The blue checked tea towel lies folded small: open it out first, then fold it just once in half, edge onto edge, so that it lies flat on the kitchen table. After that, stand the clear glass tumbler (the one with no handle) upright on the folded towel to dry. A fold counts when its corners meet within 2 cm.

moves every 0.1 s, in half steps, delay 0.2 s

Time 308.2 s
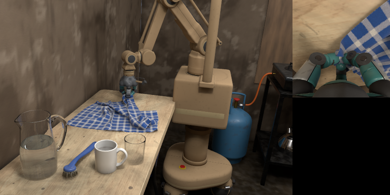C521 R477636618499600499418499442006t500486615i512507614m490506613e530503642

hold
hold
hold
R483480486499500501500
R463460472497500503500
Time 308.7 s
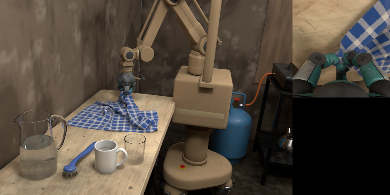C521 R476632617499600499418498442006t500486615i512507614m490506613e531502643

R453448463499502504500
R448446461497502506500m511493489
R446446458497502506500
R446452456496500504500
R443464447494500506500
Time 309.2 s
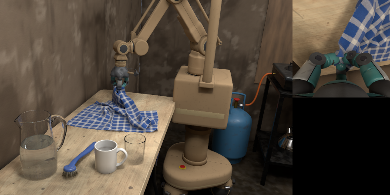C521 R464620608496600497418495443006t500486615i512507614m490506613e535499643

R440478442496502507500
R440492439497502506500
R441500437496502504500
R442506436494502506500
R445512436496502507500
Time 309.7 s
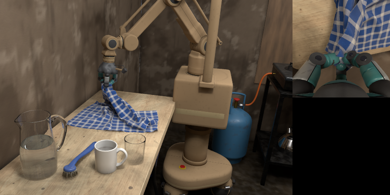C521 R450615594492600495418491444006t500486615i512507614m490506613e532503639

R451520436496502507500
R457528438
R464532440496500504500
R465536441496500504500
R468538444496502504500
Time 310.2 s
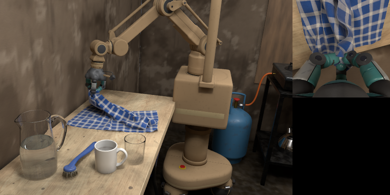C521 R437620578488599492417486446006t500486615i512507614m490506613e524515631

R471538447497502506500
R477534452
R482530458497500503500
R484528462497500503500
R485528463497500503500
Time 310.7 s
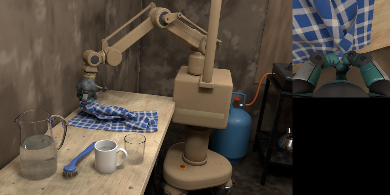C521 R429630563485598490417482447006t500486615i512507614m490506613e517532622

R488528466
R490524470499500501500
R493514482
hold
R500498500499500501500
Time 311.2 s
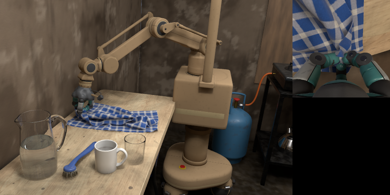C521 R425637555483598489417480447006t500486615i512507614m490506613e515543618

R501498501
hold
R500500497
R491502483497500503500
R483506466494500506500
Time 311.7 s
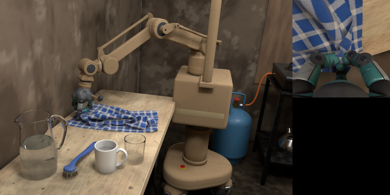C521 R425637555483598488418479447006t500486615i512507614m490506613e515543618

R478508456493500507500
R480508455493500507500
R480506458494500509500
R482504463494500509500
R488502478
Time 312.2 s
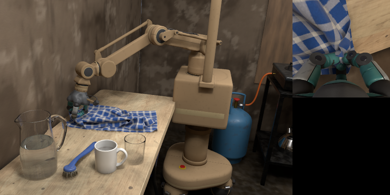C521 R420639544478596484419472448006t500486615i512507614m490506613e514554615

hold
hold
R501498501499500501500
hold
hold
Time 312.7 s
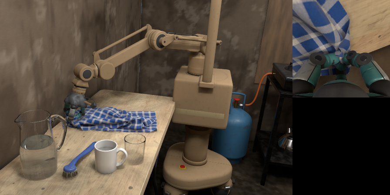C521 R419639541475595482420470449006t500486615i512507614m490506613e514557614

R500500500
Rt500502497i494497494m505497495
Rt500489502i507504502m491505503
Rt500481504i517510505m481511506
Rt500480505i519511506m479512506
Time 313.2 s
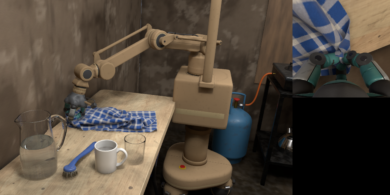C521 R419639541475595482420469449009t500484615i513507614m489506613e514557614

hold
Rt500494501i508504502m492505502
hold
hold
hold
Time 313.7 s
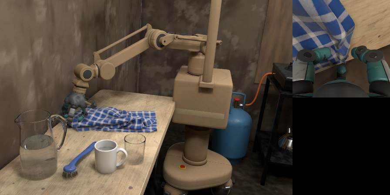C521 R419639541475595482420469449050t500465619i530518620m470518620e514557614

R506476503503500497500t500497500i503502500m497502500
R510452507504500493500
R513442518506500491500
R516450532507500490500
R518468553508500489500
R521486573508500489500
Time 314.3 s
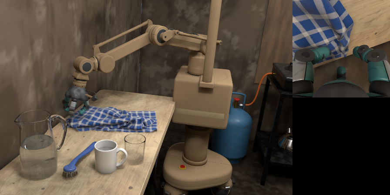C521 R421629545480597485418476448056t500462619i533519620m467519620e515548615

R520498586508500489500
R521502587510500487500
R520502589511500489500
R521504587511500489500
R521504587510500487500
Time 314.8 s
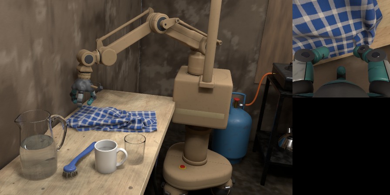C521 R427628566490599493416488447056t500462619i533519620m467519620e515534623

R520504583510500487500
R515502570507500490500
R512502554507500493500
R506500531
hold
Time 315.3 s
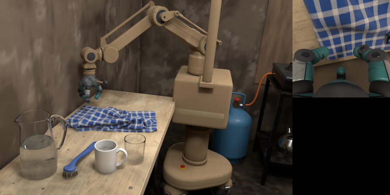C521 R431629584499600499416498446056t500462619i533519620m467519620e515528629

hold
hold
R500504500500492500500
R499508501500484500500
R497508503500478500500
R497508503500478500500
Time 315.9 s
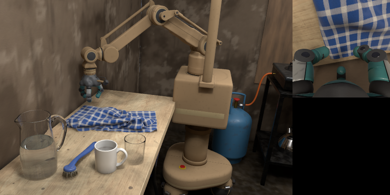C521 R431629586500600501417500444056t500462619i533519620m467519620e515527630

R499508501500478500500
R497508500500478500500
R496508501500476500500
R497508503500476500500
R499510501500478500500
